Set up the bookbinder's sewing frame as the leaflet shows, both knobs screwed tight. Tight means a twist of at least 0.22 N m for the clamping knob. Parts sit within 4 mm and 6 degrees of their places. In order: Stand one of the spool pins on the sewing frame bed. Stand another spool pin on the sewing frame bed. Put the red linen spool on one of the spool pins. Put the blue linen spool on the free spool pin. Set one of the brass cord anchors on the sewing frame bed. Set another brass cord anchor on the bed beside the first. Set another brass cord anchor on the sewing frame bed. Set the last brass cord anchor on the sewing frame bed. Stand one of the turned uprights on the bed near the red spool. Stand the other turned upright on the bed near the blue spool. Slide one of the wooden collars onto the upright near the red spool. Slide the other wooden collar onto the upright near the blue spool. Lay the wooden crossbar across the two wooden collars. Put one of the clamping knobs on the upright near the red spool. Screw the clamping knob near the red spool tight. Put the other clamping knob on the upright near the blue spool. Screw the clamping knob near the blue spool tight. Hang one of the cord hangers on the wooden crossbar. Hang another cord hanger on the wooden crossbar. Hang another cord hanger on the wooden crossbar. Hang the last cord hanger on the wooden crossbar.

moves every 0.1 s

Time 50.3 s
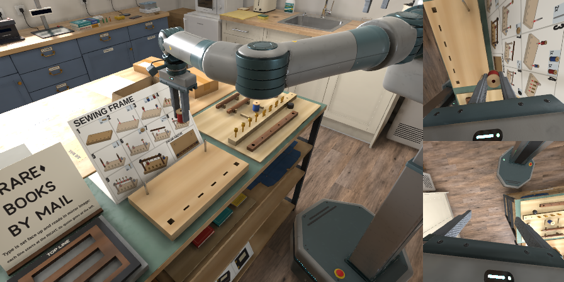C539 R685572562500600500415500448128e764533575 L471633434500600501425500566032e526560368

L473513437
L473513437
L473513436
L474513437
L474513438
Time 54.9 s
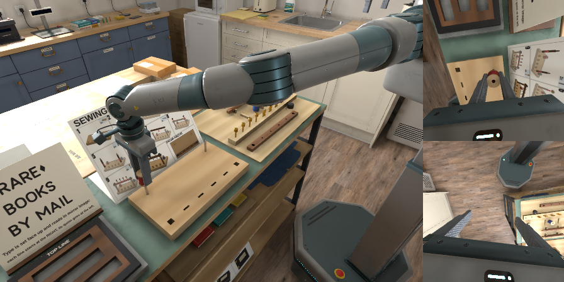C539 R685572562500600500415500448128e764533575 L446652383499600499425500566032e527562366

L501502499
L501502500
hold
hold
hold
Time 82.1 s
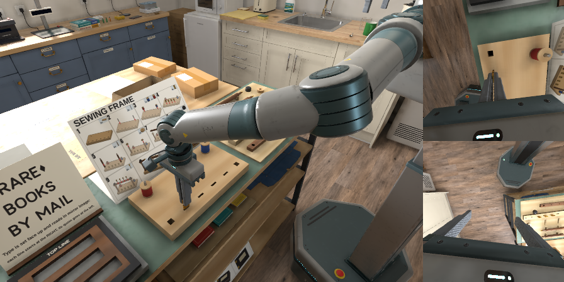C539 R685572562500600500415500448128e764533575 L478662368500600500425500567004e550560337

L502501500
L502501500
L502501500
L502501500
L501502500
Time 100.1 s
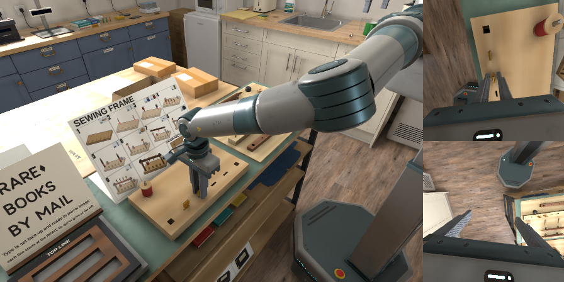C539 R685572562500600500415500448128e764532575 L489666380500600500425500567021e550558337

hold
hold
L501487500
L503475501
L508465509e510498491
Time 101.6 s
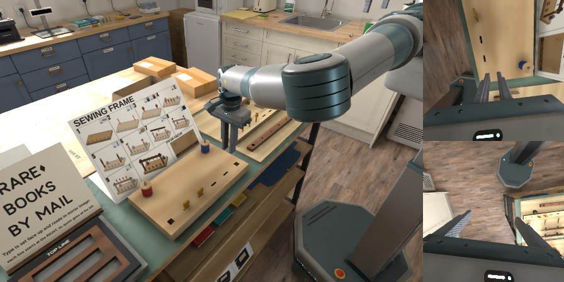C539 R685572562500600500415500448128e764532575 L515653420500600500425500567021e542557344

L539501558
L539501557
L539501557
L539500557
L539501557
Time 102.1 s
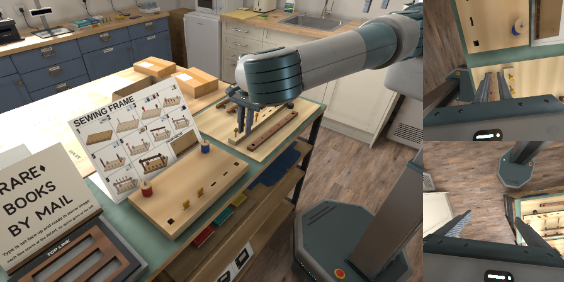C539 R685573562500600500415500448128e764532575 L531654445500600500425500567021e528560364

L538501557
L538501557e473510570
L538501557
L538501558
L538501557
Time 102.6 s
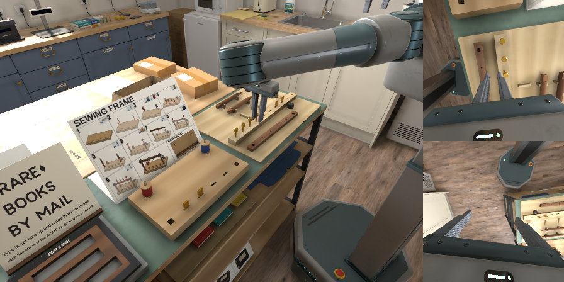C539 R685573562500600500415500448128e764532575 L548655470500600500425500567021e517565394

L539501557
L539501556
L539502556e501508579
L538503556
L538504556
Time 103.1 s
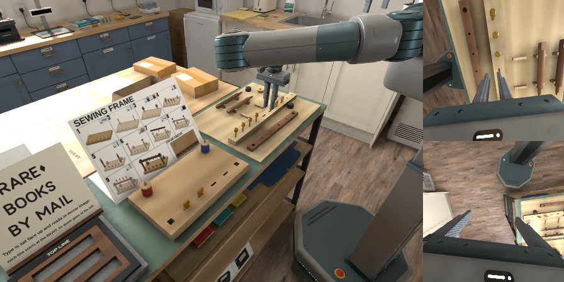C539 R685572562500600500415500448128e764532575 L564656495500600500425500567021e516569427

L536505554
L534504549
L527503539
L520501529
L511500516
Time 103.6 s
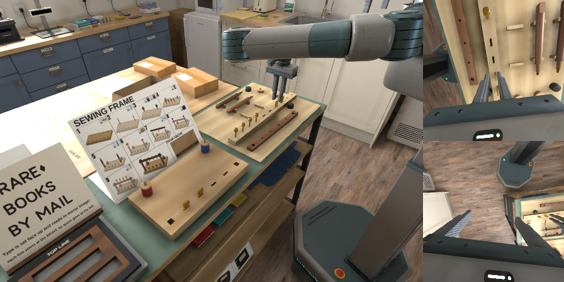C539 R685573563500600500415500448128e765532575 L577658515500600500425500567021e522573452

hold
hold
hold
hold
hold
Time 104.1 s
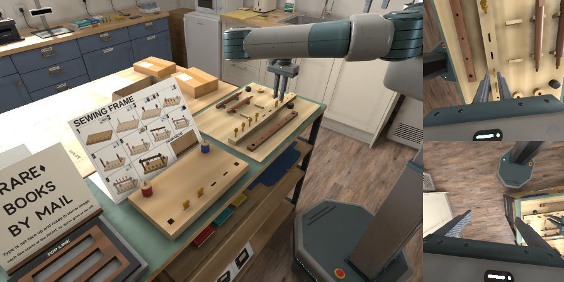C539 R685573562500600500415500448128e765532575 L578658517500600500425500567021e523574454

hold
hold
L499500498
hold
hold
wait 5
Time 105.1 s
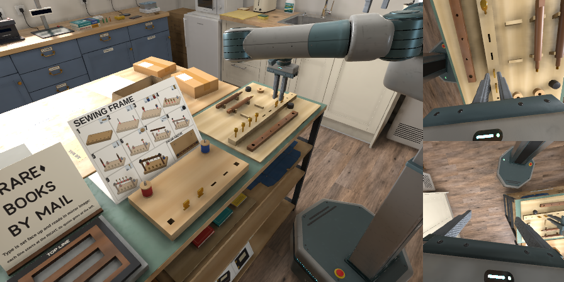C539 R685573562500600500415500448128e765532575 L578658516500600500425500567021e523574454

L500508499
L500516500500501501500
L500522500e504510506
L500521501
L500514500500500500500
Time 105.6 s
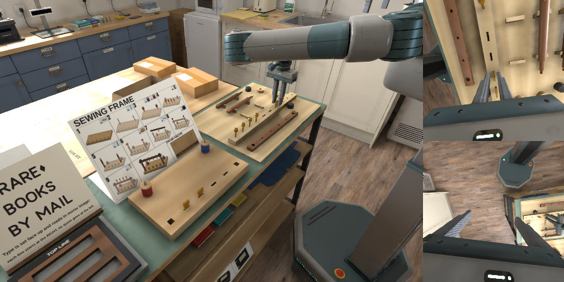C539 R685573562500600500415500448128e765532575 L578665517499600500426500567021e524577455

L500507499
hold
L500500499500500500479
hold
hold
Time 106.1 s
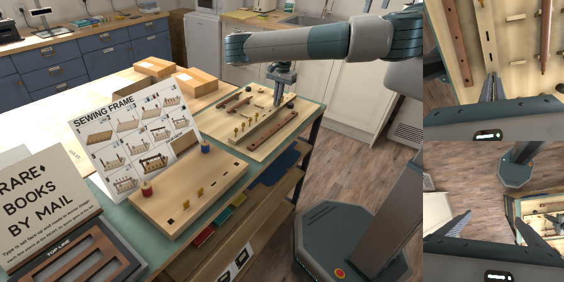C539 R685573562500600500415500448128e765532575 L578666517500600500426500567004e524578455

hold
hold
hold
L501488499
L500476497
L495464490
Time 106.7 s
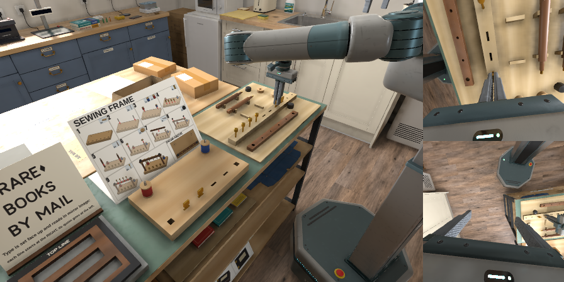C539 R685573562500600500415500448128e765532575 L578663517500600500426500567004e523576455

L488460479
L479465465
L471474452
L466483444e484483434
L465488441
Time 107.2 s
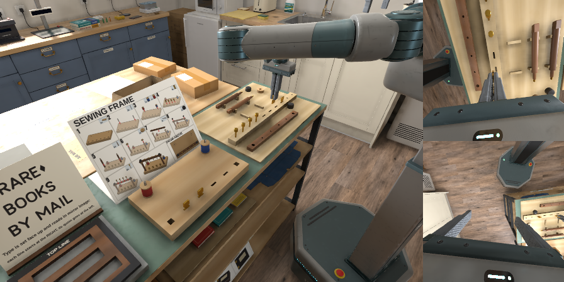C539 R685573562500600500415500448128e765532575 L569650502499600500426499567004e517568436

L465490441
L465492441
L465494441
L465496440
L465498440
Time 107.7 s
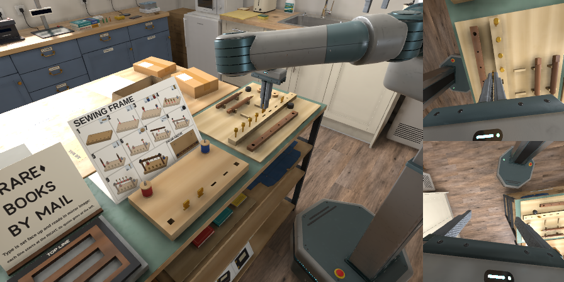C539 R685573562500600500415500448128e765532575 L553647477500600500426500567004e516564402

L465500440
L465502441
L465504441
L465505442
L466506442
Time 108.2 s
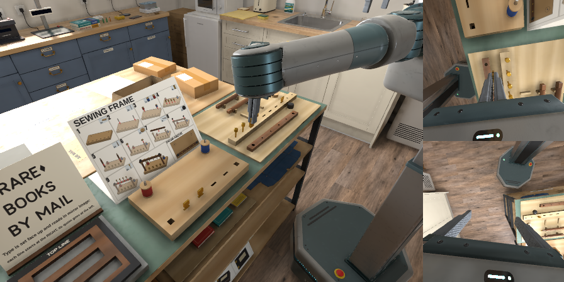C539 R685572562500600500415500448128e765532575 L537649452500600500426500567004e525561370

L466505442500499500500
Re499501501 L466504441e533495450
L465504441e533496454
L465504441e532497460
L466505441e530494467
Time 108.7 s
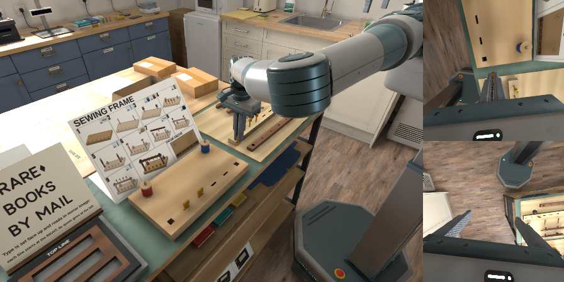C539 R685572562500600500415500448128e764532575 L522651427501600500426500567004e540558347

L465505441e528495470
L465505441e526496474
L465506441e523497478
L467508444e517498485
L470510449e512499489
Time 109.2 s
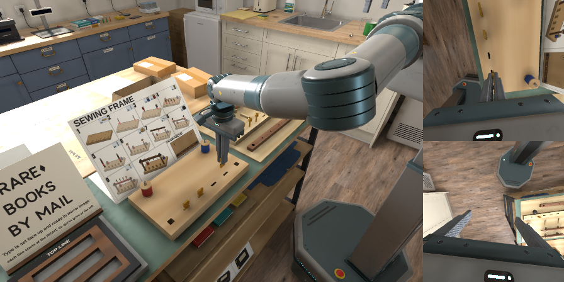C539 R685572562500600500415500448128e764532575 L506654402501600500426500567004e551557336

L479514463
L488516478
L495512491
L499506497
hold
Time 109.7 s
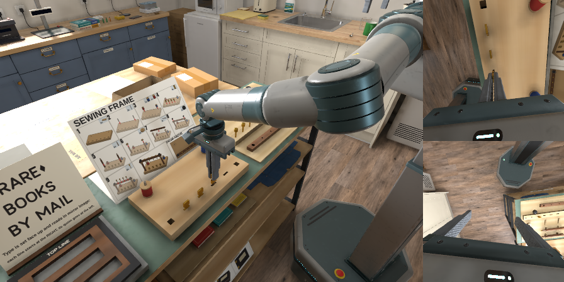C539 R685573562500600500415500448128e764532575 L500660392500600500426500567004e552557335

hold
hold
hold
hold
L502498501
hold
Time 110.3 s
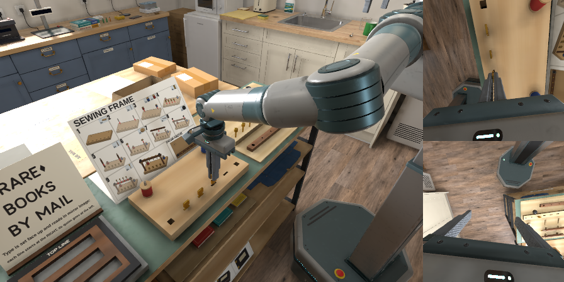C539 R685572562500600500415500448128e764532575 L500660392500600500426500567004e552557335

hold
L502498500
hold
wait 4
L501502500499499501500
L500504501
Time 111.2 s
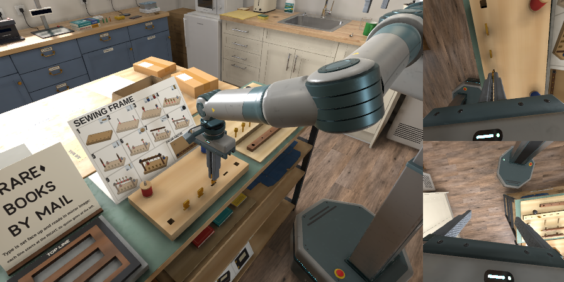C539 R685572562500600500415500448128e764532575 L500660392500600499425500566004e552557335

L500504501
hold
hold
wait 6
L502499500
L502500500
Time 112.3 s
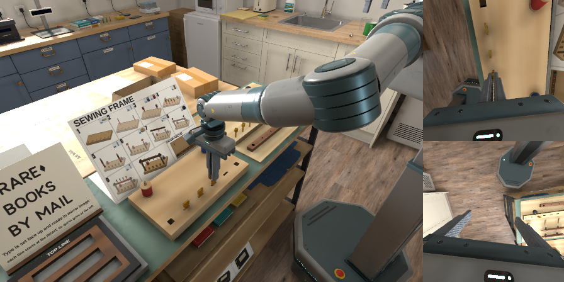C539 R685572562500600500415500448128e764532575 L500662392499600499425500566004e551557336

L502501500
L501502500
L501502500
L501502499
L501502499
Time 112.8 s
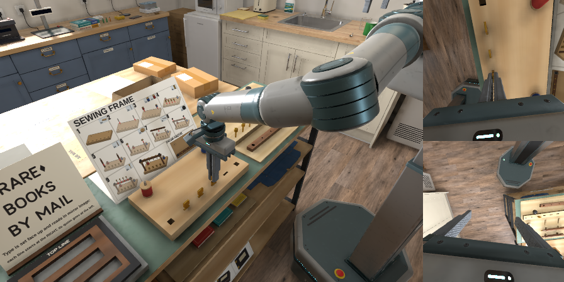C539 R685572562500600500415500448128e764532575 L500663392500600499425500566004e551557336

L501502499
L501502500
L501503500
L502504500
L502504500
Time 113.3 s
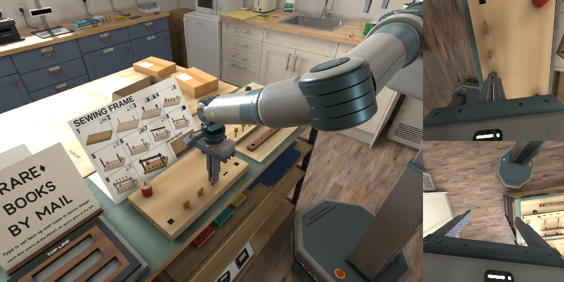C539 R685572562500600500415500448128e764532575 L500665392499600499425500566004e550557337

L502504499
L501504499
L501503500
hold
hold
L501500500500500500517
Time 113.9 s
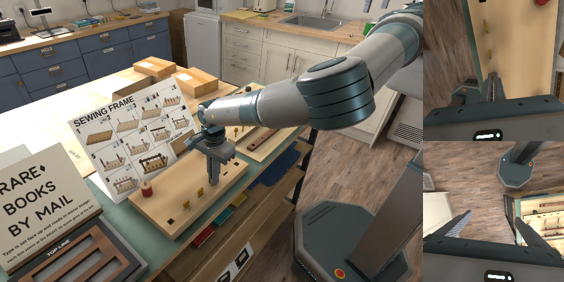C539 R685572562500600500415500448128e764532575 L500666392499600499425500566004e549557337

hold
hold
hold
hold
hold
L501487500
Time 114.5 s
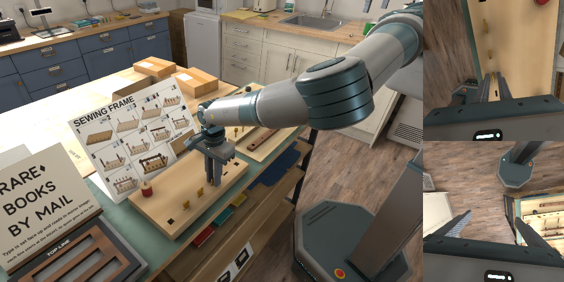C539 R685572562500600500415500448128e764532575 L500667392500600499425501566021e549557338

L502476501e509501492
L507466508
L513463518
L523470533
L531481546
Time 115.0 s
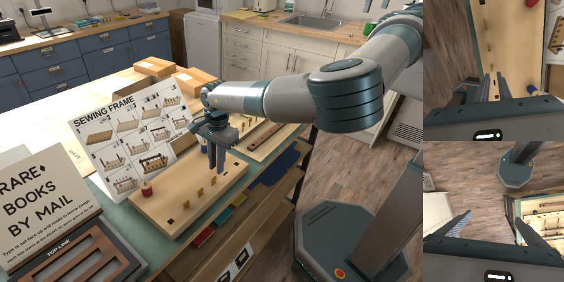C539 R685572562500600500415500448128e764532575 L503655398499600499425500566021e552556335

L536492554e481504516
L538497557
L538499557
L539500557501501500500
L539501557
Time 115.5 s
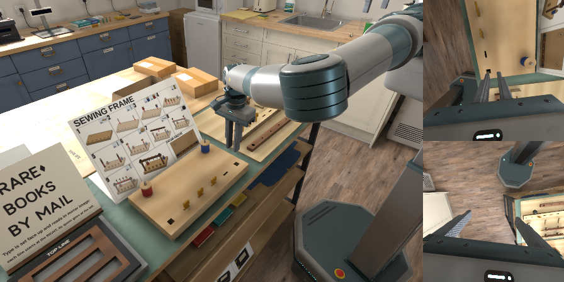C539 R685572562500600500415500448128e764532575 L519653422499600499425500566021e542558345

L538501557
L538501556
L538501556
L538501556
L538501557
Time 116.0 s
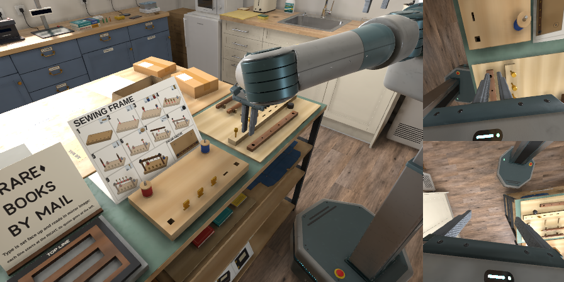C539 R685573562500600500415500448128e764532575 L535654446499600499425500567021e527561366

L538500556e471510569
L538501556e474508572
L537500556e478507574
L537500556e483509577
L537500557e487508577
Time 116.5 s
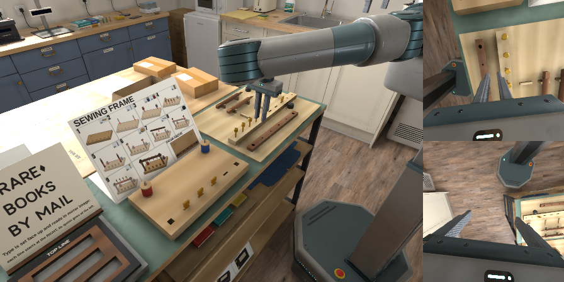C539 R685573562500600500415500448128e764532575 L551655471499600499425500567021e517565397

L538501557e493509580
L539501556e498509579
L539502556e503509578
L539502556501500499500e508509575
L538502557e513508574
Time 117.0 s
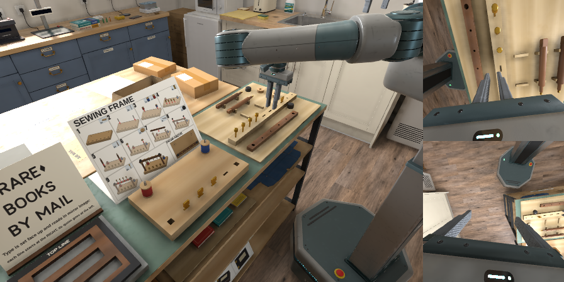C539 R685573562500600500415500448128e764532575 L567656496499600499425500567021e516569431

L537502557
L537503556
L536503553501501500500
L533503548
L527502538
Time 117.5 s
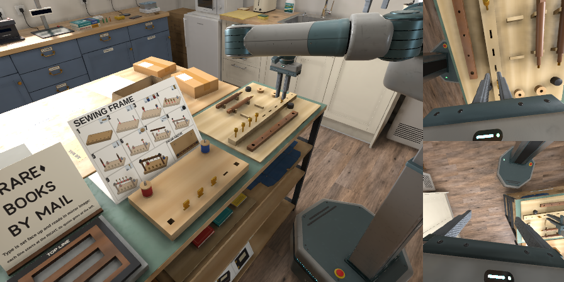C539 R685573562500600500415500448128e764532575 L583657520500600499426500567021e525573460

L519501528
L511500515
L504500506
hold
hold
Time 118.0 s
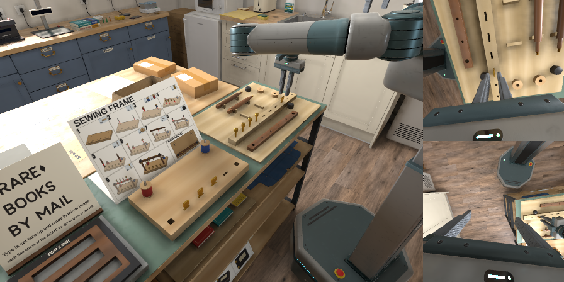C539 R685573562500600500415500448128e765532575 L588658527499600500426500567021e529574468

hold
hold
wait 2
L499499498
L499500497
hold
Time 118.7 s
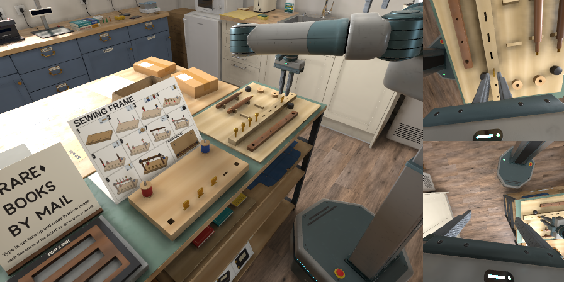C539 R685573562500600500415500448128e765532575 L588658527500600500426500567021e529574468

hold
L500499499
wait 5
L500508500
L499517500
L499524500e503512502
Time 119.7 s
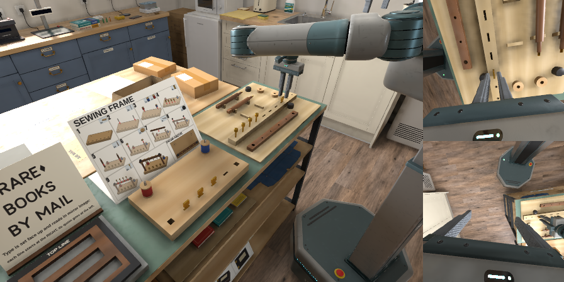C539 R685573562500600500415500448128e765532575 L587661527500600500426500567021e529576468

L499522500
L500514500
hold
L500501499
L500500499501499500479
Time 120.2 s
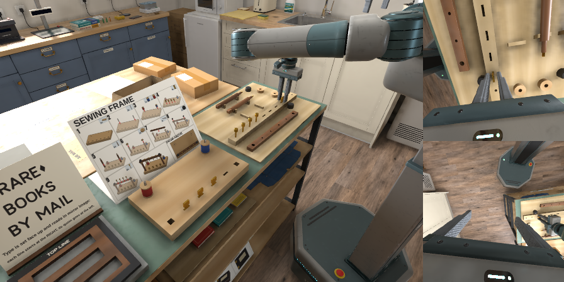C539 R685573562500600500415500448128e765532575 L587666527500600500426500567018e530578468

hold
hold
L500499499500500499500
hold
hold
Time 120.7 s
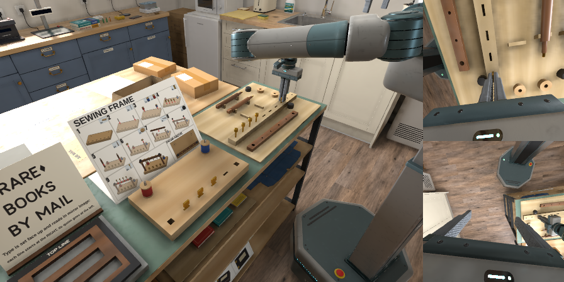C539 R685573562500600500415500448128e765532575 L587666528500600500425500567004e530578468

hold
L500488499
L499477497
L495466490
L489463479
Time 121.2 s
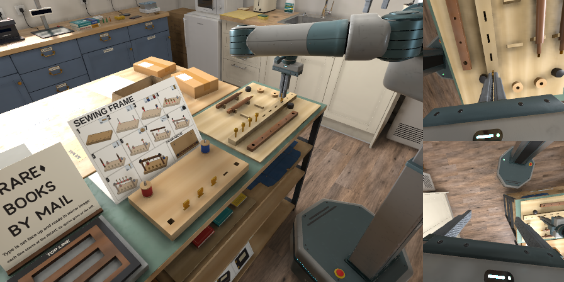C539 R685573562500600500415500448128e765532575 L586659526500600500426500567004e529575466

L480469465
L472480452e478483452
L466491444
L464497441
L464500441
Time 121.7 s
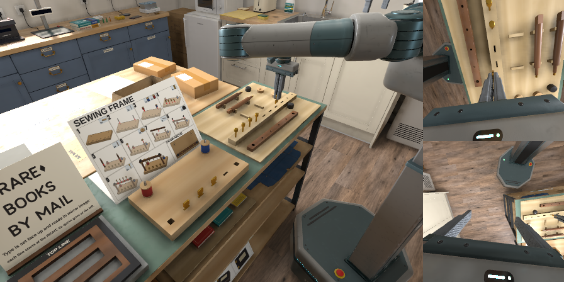C539 R685573562500600500415500448128e765532575 L573652505501600501426500567004e519569445

L465500442
L466500442
L466500442
L466499442
L466499442
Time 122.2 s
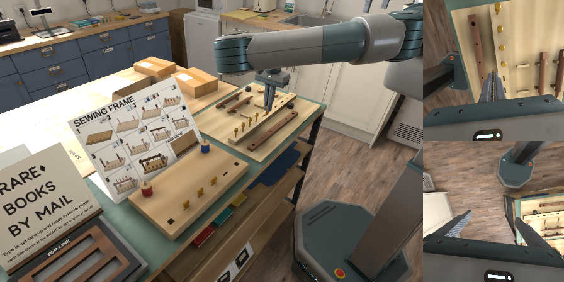C539 R685573562500600500415500448128e765532575 L558652481501600501426500567004e515567412

L466500441
L466501441
L466502441
L466502442
L466502442
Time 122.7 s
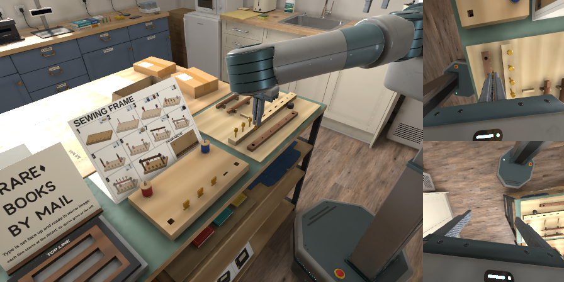C539 R685572562500600500415500448128e764532575 L543653456501600501426500567004e522563378

L466501442
L466501441
Re499501501 L465501441e534493446
L465501442
L465501443
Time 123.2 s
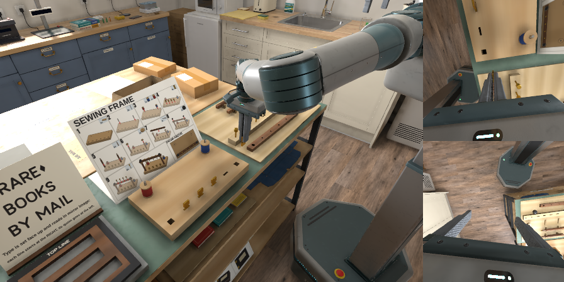C539 R685572562500600500415500448128e764532575 L527654431501600501426500567004e536559352

L465502443
L466502443
L468504446e525495474
L471507451e521498479
L479512464
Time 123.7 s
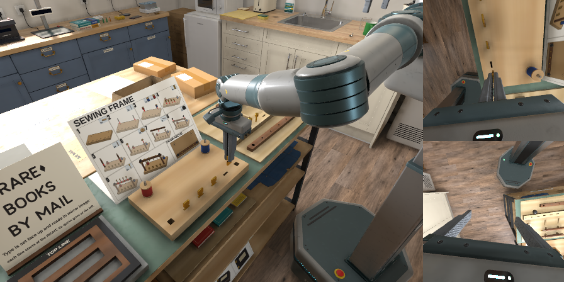C539 R685573562500600500415500448128e764532575 L512657408501600501426500567004e548556339

L488514479
L496511491499500501500
L499505497
hold
hold
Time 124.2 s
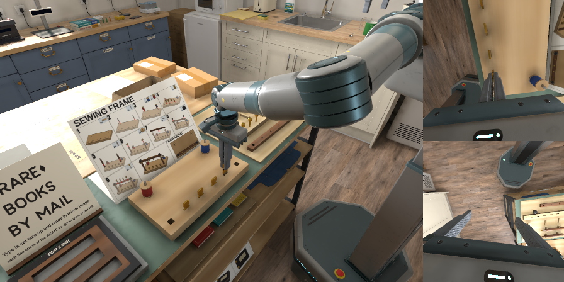C539 R685573562500600500415500448128e764532575 L510661404500600500425500567004e549556338

hold
hold
hold
L502498501
L503498501
hold
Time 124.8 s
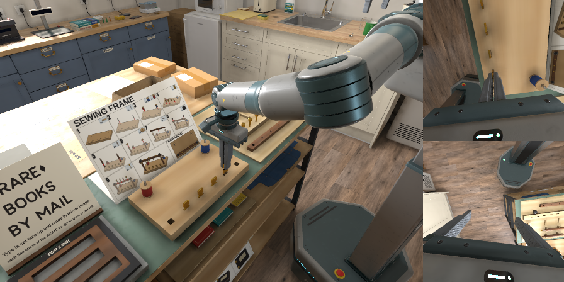C539 R685572562500600500415500448128e764532575 L510660404500600500425500567004e549556338

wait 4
L501499500
hold
hold
L501501500
L501502500
L501502500
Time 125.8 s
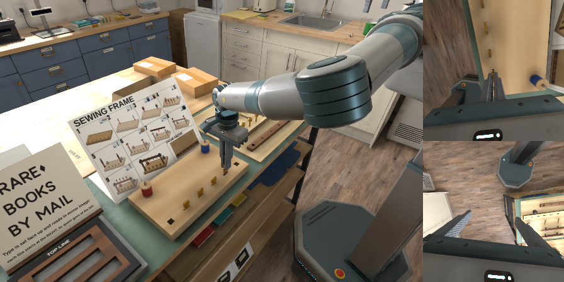C539 R685572562500600500415500448128e764532575 L510661405500600500425500567004e549556338

hold
L501500499500499501500
L501499499
hold
hold
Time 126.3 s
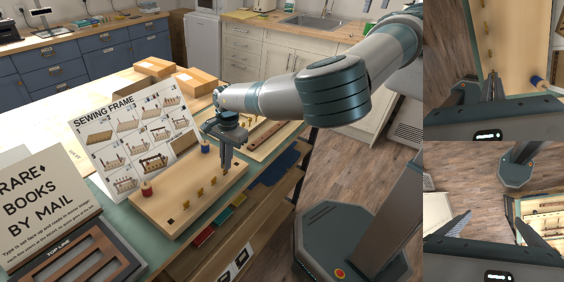C539 R685572562500600500415500448128e764532575 L510662404500600500425500566004e549556338

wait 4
L502500500
L502501500
L502502500
hold
L501501499
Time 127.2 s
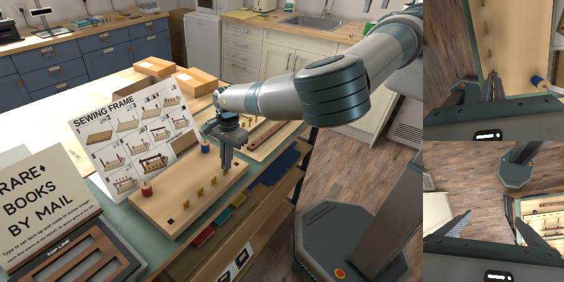C539 R685572562500600500415500448128e764532575 L511662405500600500425500566004e548556338

L501502499
L501502499
L501503500
L501503500
L502504500
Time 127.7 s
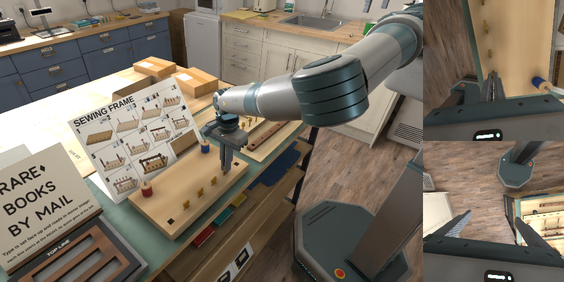C539 R685572562500600500415500448128e764532575 L510664405500600500425500566004e548556339

L502504500
L502504500
L501504499
L501503499
hold
